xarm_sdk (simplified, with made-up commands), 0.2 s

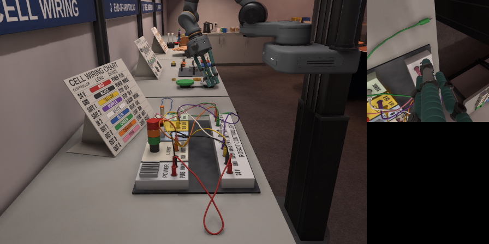R 361 -61 164, -35 31 -88, -84 -52 15, 28. Base. Camera 458 1173 475, 3 -93 -37, -100 -2 -2
arm.set_servo_cartesian([361.0, -61.1, 164.4, 170.4, 26.2, -62.6])
arm.set_gripper_position(185)
base.move(0.0, 0.0, 0.0)

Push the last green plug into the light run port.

arm.set_servo_cartesian([351.3, -71.8, 147.8, 167.3, 27.3, -55.3])
